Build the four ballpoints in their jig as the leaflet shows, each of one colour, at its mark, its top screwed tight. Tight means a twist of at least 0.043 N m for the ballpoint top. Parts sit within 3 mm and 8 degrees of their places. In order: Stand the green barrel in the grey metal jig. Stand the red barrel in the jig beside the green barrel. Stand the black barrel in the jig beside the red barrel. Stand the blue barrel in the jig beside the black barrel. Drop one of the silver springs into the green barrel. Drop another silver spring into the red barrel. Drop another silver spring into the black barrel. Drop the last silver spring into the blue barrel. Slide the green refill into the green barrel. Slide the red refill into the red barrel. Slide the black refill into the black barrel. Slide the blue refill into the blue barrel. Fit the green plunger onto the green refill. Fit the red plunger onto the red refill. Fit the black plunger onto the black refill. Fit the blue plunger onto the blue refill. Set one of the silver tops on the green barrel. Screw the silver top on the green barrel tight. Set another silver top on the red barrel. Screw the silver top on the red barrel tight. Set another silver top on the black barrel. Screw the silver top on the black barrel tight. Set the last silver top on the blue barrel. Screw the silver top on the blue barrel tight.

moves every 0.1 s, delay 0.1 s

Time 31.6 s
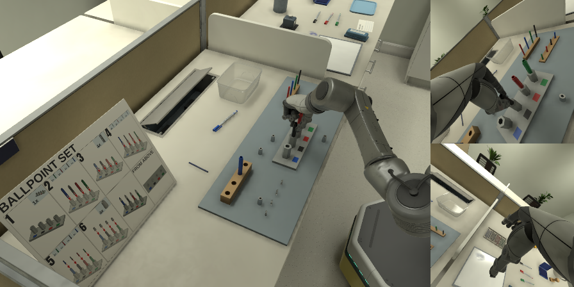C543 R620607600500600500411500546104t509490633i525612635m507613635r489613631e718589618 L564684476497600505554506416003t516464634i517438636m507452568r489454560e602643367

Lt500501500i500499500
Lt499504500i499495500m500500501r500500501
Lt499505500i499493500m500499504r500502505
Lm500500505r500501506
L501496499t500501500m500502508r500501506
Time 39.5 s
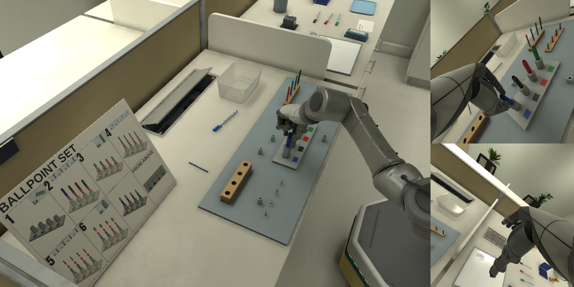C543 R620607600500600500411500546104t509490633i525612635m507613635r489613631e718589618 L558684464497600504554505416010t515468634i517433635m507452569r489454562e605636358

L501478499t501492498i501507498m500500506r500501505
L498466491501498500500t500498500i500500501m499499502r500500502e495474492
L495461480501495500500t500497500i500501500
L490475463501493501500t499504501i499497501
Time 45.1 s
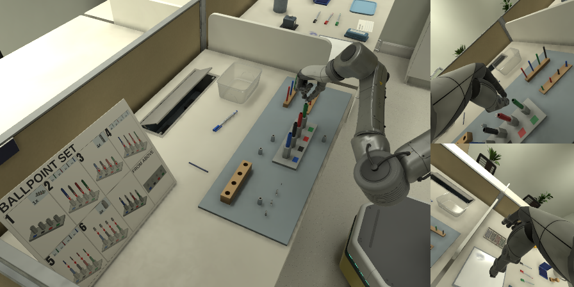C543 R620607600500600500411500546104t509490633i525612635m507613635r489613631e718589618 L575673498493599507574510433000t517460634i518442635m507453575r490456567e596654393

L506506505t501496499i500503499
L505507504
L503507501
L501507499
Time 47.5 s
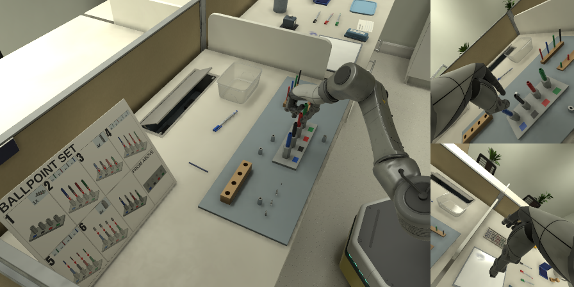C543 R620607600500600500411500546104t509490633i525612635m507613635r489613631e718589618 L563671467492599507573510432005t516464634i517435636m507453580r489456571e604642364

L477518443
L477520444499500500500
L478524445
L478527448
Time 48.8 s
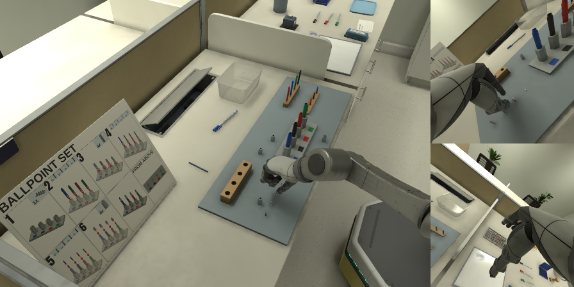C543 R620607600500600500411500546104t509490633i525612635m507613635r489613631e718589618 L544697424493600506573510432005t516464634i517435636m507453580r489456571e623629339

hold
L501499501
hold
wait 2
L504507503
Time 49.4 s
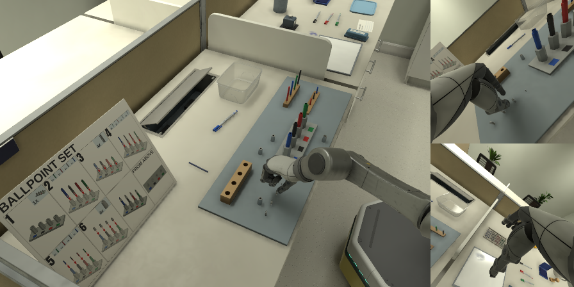C543 R620607600500600500411500546104t509490633i525612635m507613635r489613631e718589618 L544697425493600506573510432005t516464634i517435636m507453580r489456571e623629339

L507515506
L507517505
L503513502t500498500i500502500
L501507500t501495500i501505500
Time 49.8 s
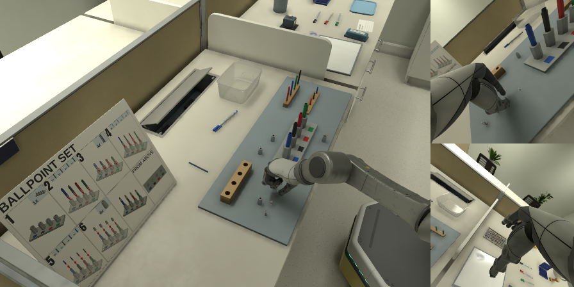C543 R620607600500600500411500546104t509490633i525612635m507613635r489613631e718589618 L546702427493600506573510432005t516464634i517435636m507453580r489456571e624634340

L501502500500499500500i501506500
Lt501495500i501506500
Lt501496500i501506500
Lt500499499i500502499
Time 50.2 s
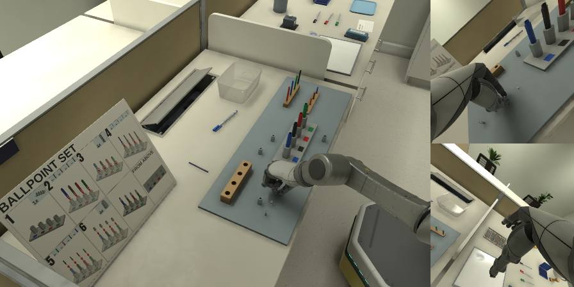C543 R620607600500600500411500546104t509490633i525612635m507613635r489613631e718589618 L546704427493600506573509433000t517459635i518440636m507453580r489456571e624636341

Lm500500499r500500499
L501498499t500498499i500502498
L501490499t500496499i500500499m500500498r500500498
L501480500i500500499m500500497r500500497
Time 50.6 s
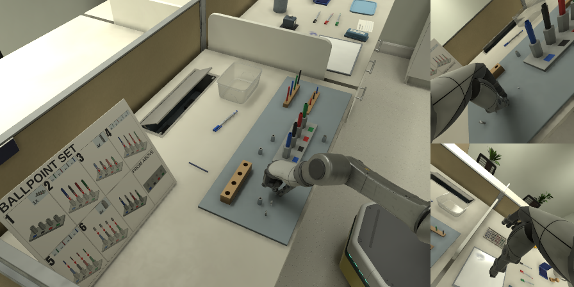C543 R620607600500600500411500546104t509490633i525612635m507613635r489613631e718589618 L546703427493600506573509433000t517461634i518443636m507453579r489456571e624636341

L501466502i500500499
L503455505i500500499m500500498
L508451519i500499499r500500499
L514453534
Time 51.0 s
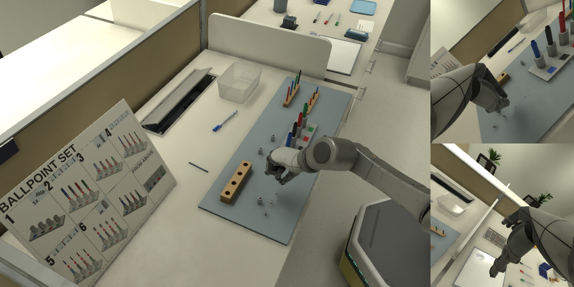C543 R620607600500600500411500546104t509490633i525612635m507613635r489613631e718589618 L547689428492600506573510433000t517462635i518444636m507453576r490456568e623628339

L519462548
L521470555
L523478559e470524535
L524483560
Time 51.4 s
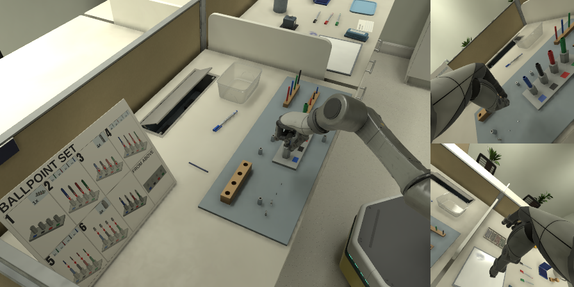C543 R620607600500600500411500546104t509490633i525612635m507613635r489613631e718589618 L553676445493600506573510433000t517462635i518444636m507453576r490456567e615629345

L525489561
L525493560
L522497555
L519500548
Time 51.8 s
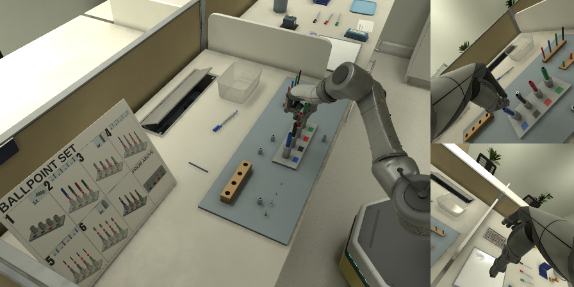C543 R620607600500600500411500546104t509490633i525612635m507613635r489613631e718589618 L563671470493600506574509433000t517462635i518444636m507453576r490456567e603641364

L515504536
L510506523
L506505510
hold
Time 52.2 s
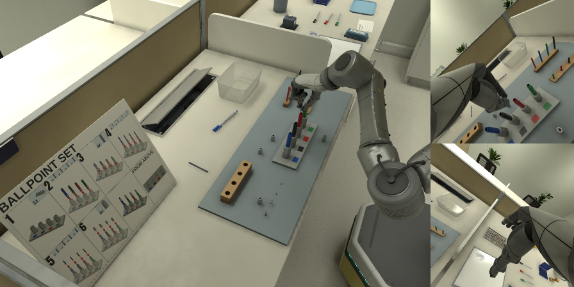C543 R620607600500600500411500546104t509490633i525612635m507613635r489613631e718589618 L569672486493600506573509433000t517462635i518444636m507453576r490456567e598649380

L501500499
hold
hold
hold
hold
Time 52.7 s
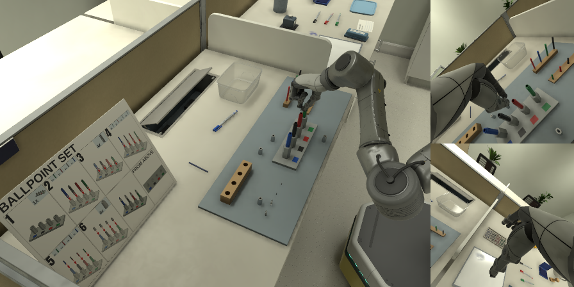C543 R620607600500600500411500546104t509490633i525612635m507613635r489613631e718589618 L569673487493600506573509433000t517462635i518444636m507453576r490456567e598650381

L500500498
hold
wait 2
L503502503
L506505506
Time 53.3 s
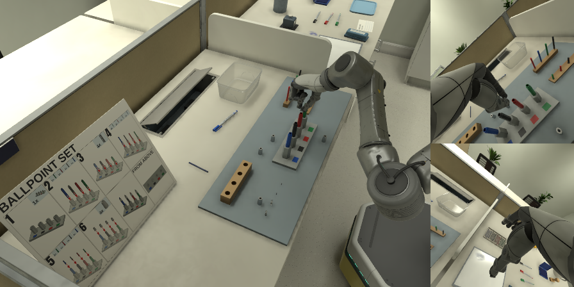C543 R620607600500600500411500546104t509490633i525612635m507613635r489613631e718589618 L569673486493600506573509433000t517462635i518444636m507453576r490456567e598650380

L505507505
L502506501
L501507499
L501507499t501496499i500498500
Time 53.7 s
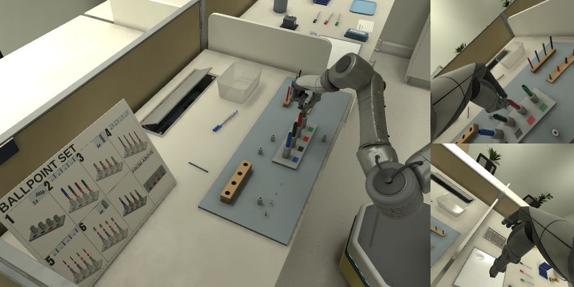C543 R620607600500600500411500546104t509490633i525612635m507613635r489613631e718589618 L570676488493600506573509433000t517462635i518444636m507453576r490456567e599652382

L500505500t500499500i500499500
L500503500t500501500
hold
Li499497501
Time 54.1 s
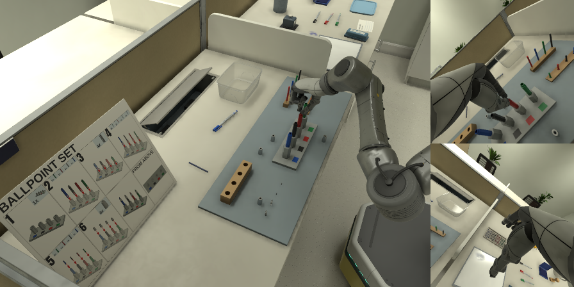C543 R620607600500600500411500546104t509490633i525612635m507613635r489613631e718589618 L570678488493600506573509433000t516463635i518445635m507453576r490456567e600653382

Lt500500499
Lt500502499i499494501
Lt499506500i499492501m500500501r500500501
Lt499505500i498488501m500500503r500500503
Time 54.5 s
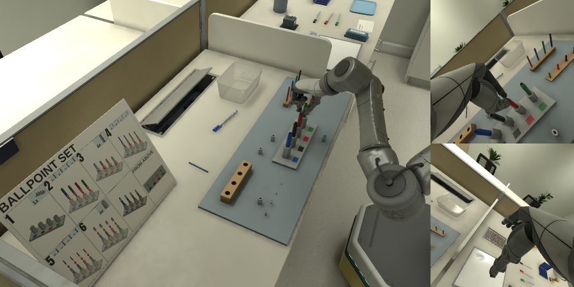C543 R620607600500600500411500546104t509490633i525612635m507613635r489613631e718589618 L570678488493600506573509433000t516464634i518443636m507453576r490456567e600653382

L500498499t500502500i499488501m500500504
L500491498t500499500i499491500r500500502
L499481495t500498500r500500501
L493479482t501497500r500500501e494480483
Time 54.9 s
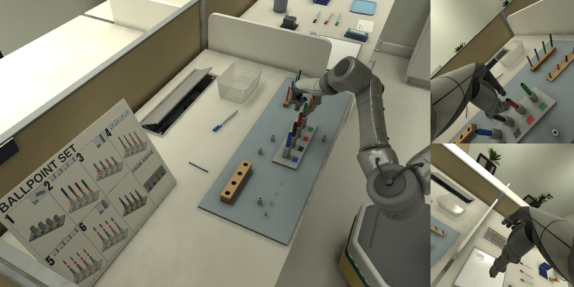C543 R620607600500600500411500546104t509490633i525612635m507613635r489613631e718589618 L570677488493600506573509433009t515468634i517434638m507453579r489456570e600653382

L486483465i500501498
L481490450501500499500t500498500
L478497444i500502499
L477503442
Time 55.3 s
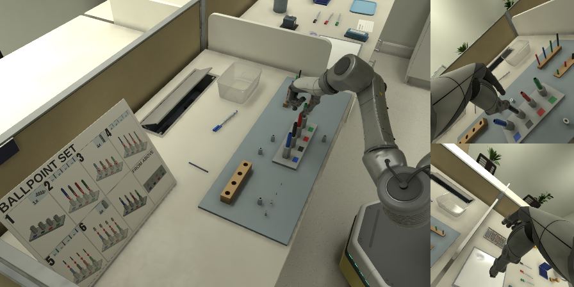C543 R620608600500600500411500546104t509490633i525612635m507613635r489613631e718589618 L566671479493600506573510433006t516466634i517434636m507453580r489456571e600643370

L477506443
L477510444
L477512444
L478515445
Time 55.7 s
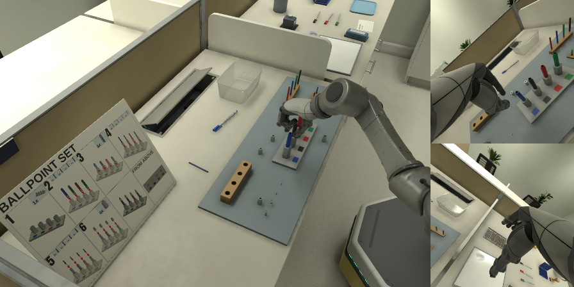C543 R620607600500600500411500546104t509490633i525612635m507613635r489613631e718589618 L555673453494600507573509432005t516465634i517435635m507453580r489456571e610632350

L479518445
L479522447
L480526449
L483530457
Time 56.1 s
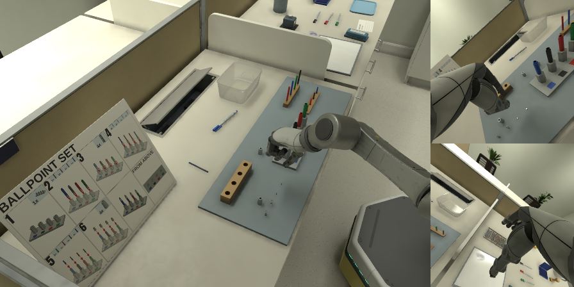C543 R620607600500600500411500546104t509490633i525612635m507613635r489613631e718589618 L547679433494600507573509433005t516465634i517435635m507453580r489456571e619621339

L487532466
L492529479
L497523489
L500514496
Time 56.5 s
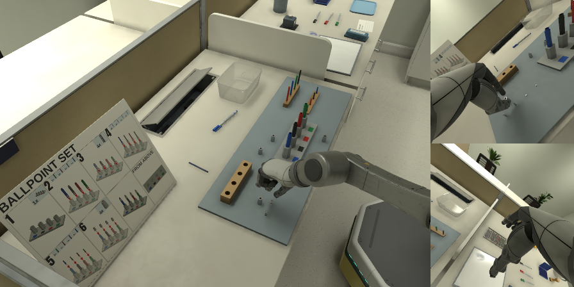C543 R620607600500600500411500546104t509490633i525612635m507613635r489613631e718589618 L540692417494600507573509433005t516465634i517435635m507453580r489456571e622621336

L501505499500501501500
hold
hold
hold
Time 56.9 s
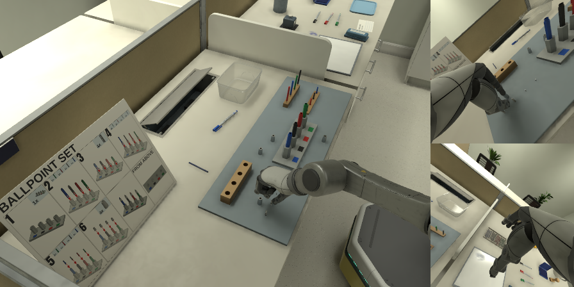C543 R620607600500600500411500546104t509490633i525612635m507613635r489613631e718589618 L540697415493599507573510432005t516465634i517435635m507453580r489456571e623623337

hold
hold
L501498501
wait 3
L505507503
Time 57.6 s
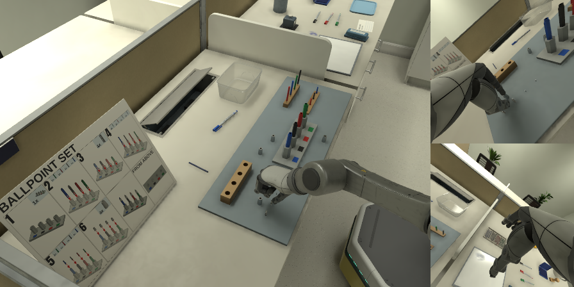C543 R620607600500600500411500546104t509490633i525612635m507613635r489613631e718589618 L540697416493599507573510432005t516465634i517435635m507453580r489456571e623623337

L507514506
L506517505
L503513502t500499500i500501500
L502507500t501495500i501504500
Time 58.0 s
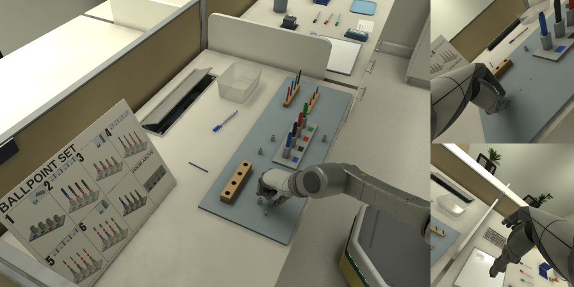C543 R620607600500600500411500546104t509490633i525612635m507613635r489613631e718589618 L541702417493600507573510432005t516465634i517435635m507453580r489456571e624628338

L501502500500499500500
Lt501495500i500504500
Lt501496500i500504500
Lt501496500i500504500
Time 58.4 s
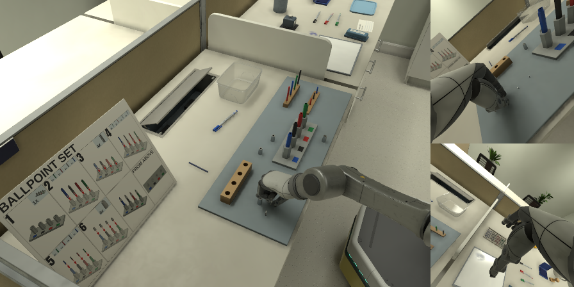C543 R620607600500600500411500546104t509490633i525612635m507613635r489613631e718589618 L541704417493600507573510433000t517459634i517439635m507453580r489456571e624630338

Lt500499500i500501500
L501497500t500498499i500501499m500500499r500500499
L501490500i500502499m500500498r500500498
L501481500t501496499i501504499m500500497r500500497
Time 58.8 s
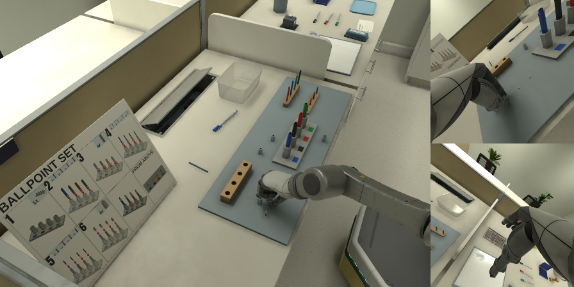C543 R620607600500600500411500546104t509490633i525612635m507613635r489613631e718589618 L541703417493600507573510433000t517459634i517440635m507453579r489456570e624630338

L502469502
L503460505m500500498r500500498
L508457520
L514460536
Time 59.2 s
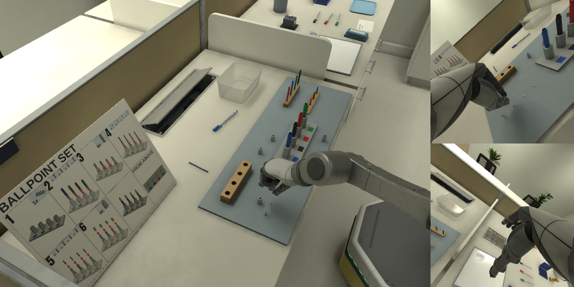C543 R620607600500600500411500546104t509490633i525612635m507613635r489613631e718589618 L542690419493600507573510433000t517458635i518440636m507452576r490456567e623622336

L519467547
L520475552499500500500
L521481555
L521484556
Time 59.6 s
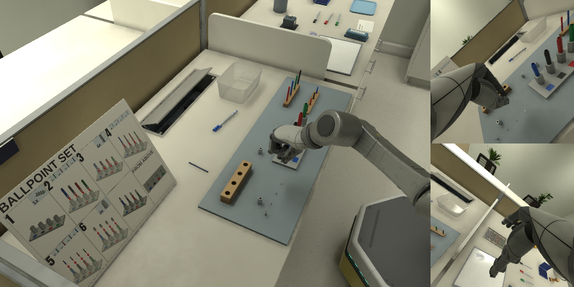C543 R620607600500600500411500546104t509490633i525612635m507613635r489613631e718589618 L549678438493600506574509433000t517458635i518440636m507452576r490456567e618624340

L522487556
L522489555e474527540
L521491551e476524541
L518494545e479521539
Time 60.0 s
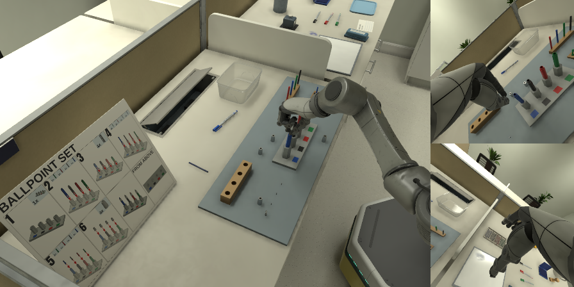C543 R620607600500600500411500546104t509490633i525612635m507613635r489613631e718589618 L558673461493600506573509433000t517458635i518440636m507452576r490456567e608636355

L514498534
L510501523
L505501511
L502500503
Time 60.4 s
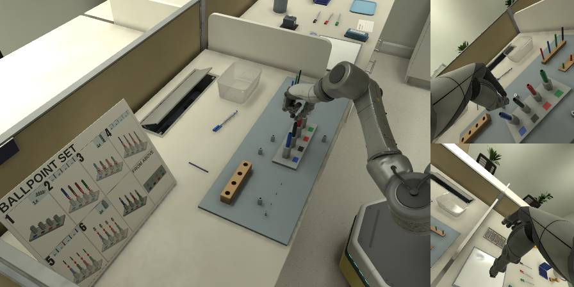C543 R620607600500600500411500546104t509490633i525612635m507613635r489613631e718589618 L562673473493600506573509433000t517458635i518440636m507452576r490456567e602643368

hold
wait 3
L500500499
L500500498
hold
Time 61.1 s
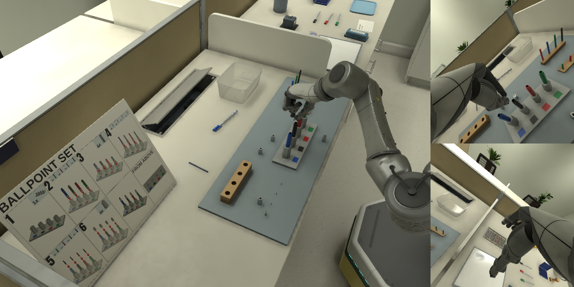C543 R620607600500600500411500546104t509490633i525612635m507613635r489613631e718589618 L563673474493600506573509433000t517458635i518440636m507452576r490456567e602644369

L501499499
hold
hold
L504502503
L507506505
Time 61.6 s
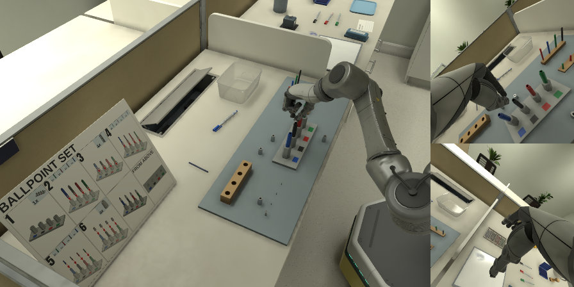C543 R620607600500600500411500546104t509490633i525612635m507613635r489613631e718589618 L562673474493600506573509433000t517458635i518440636m507452576r490456567e602644368

L507507504
L503506501
L501507499
L501508499t501497499i500503499
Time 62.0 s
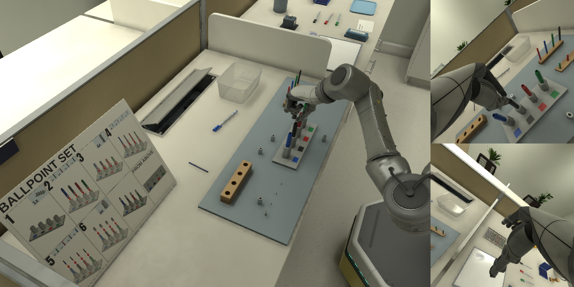C543 R620607600500600500411500546104t509490633i525612635m507613635r489613631e718589618 L564676476493600506573509433000t517458635i518440636m507452576r490456567e603647370

L501506500t500499500i500501500
L500502500t500501500i500499500
hold
L500499499500500501500t500501500i500499500
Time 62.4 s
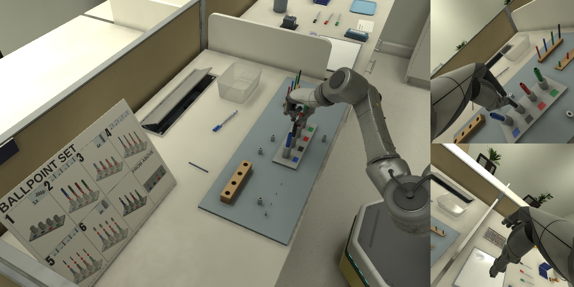C543 R620607600500600500411500546104t509490633i525612635m507613635r489613631e718589618 L564678476493600506573509433000t517459635i518439636m507452576r490456567e603648370

Lt500501500i500499500
Lt500503500i500497500
Lt499505500i499495500m500500501r500500501
Li499496500m500500502r500500503
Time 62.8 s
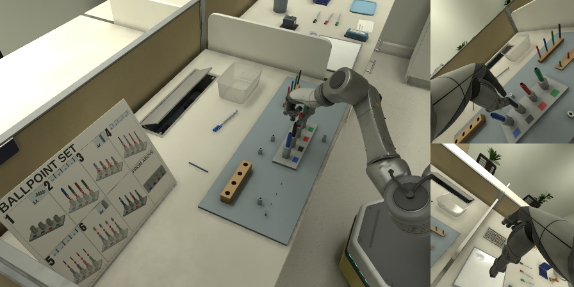C543 R620607600500600500411500546104t509490633i525612635m507613635r489613631e718589618 L564678476492600506573510433000t517461635i518437636m507452576r490456567e603648370

Lm500500502r500500503
L500490498m500500502r500500503
L499478495m500500502
L492474480
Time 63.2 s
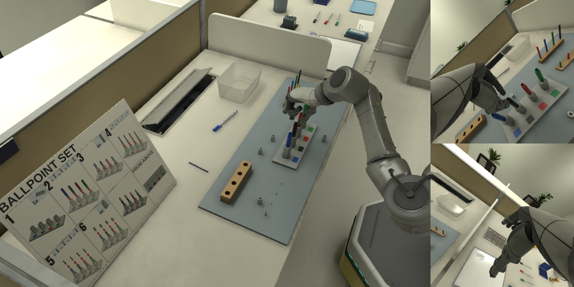C543 R620607600500600500411500546104t509490633i525612635m507613635r489613631e718589618 L564676475492600506573510433005t516465635i517434636m507452579r490456571e603647370

L485479462
L479489446
L476499438
L474508436
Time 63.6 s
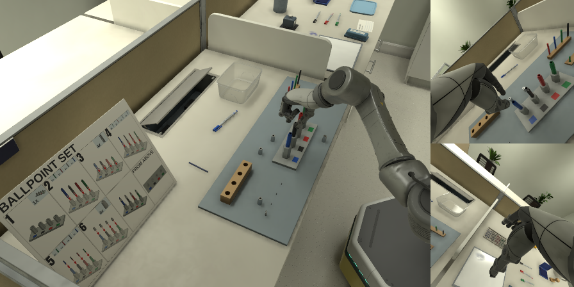C543 R620607600500600500411500546104t509490633i525612635m507613635r489613631e718589618 L558669463492600506573510433005t516465635i517434636m507452580r489456571e605636358

L474513437
L474518438500500500500
L475521439
L476525441500500500500
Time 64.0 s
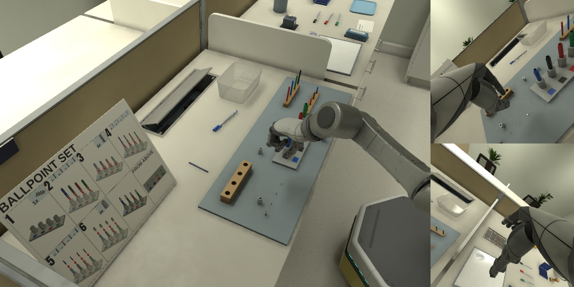C543 R620607600500600500411500546104t509490633i525612635m507613635r489613631e718589618 L546675434493600506573510432005t516465635i517434636m507452580r489456571e617623341

L477529443
L480532450
L484533459
L490530473
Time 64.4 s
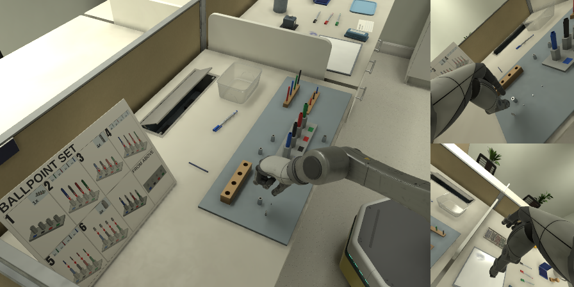C543 R620607600500600500411500546104t509490633i525612635m507613635r489613631e718589618 L537688412493600507573510432005t516465635i517434636m507452580r489456571e622615335

L496525485
L500515494
hold
L501500500
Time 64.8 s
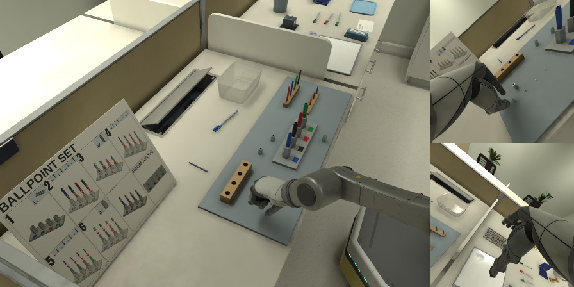C543 R620607600500600500411500546104t509490633i525612635m507613635r489613631e718589618 L535697406493600507573510432005t516465635i517434636m507452580r489456571e623618336

hold
L501499501
L503505503
L506513506
L506516505
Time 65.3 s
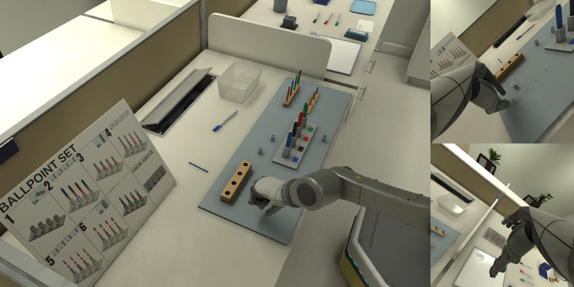C543 R620607600500600500411500546104t509490633i525612635m507613635r489613631e718589618 L535698406493600506573510432005t516465635i517434636m507452580r489456571e623620336

L503514502t500498500i500502500
L501508500t501494500i500505500
Lt501494500i501506500
Lt501494500i501506500
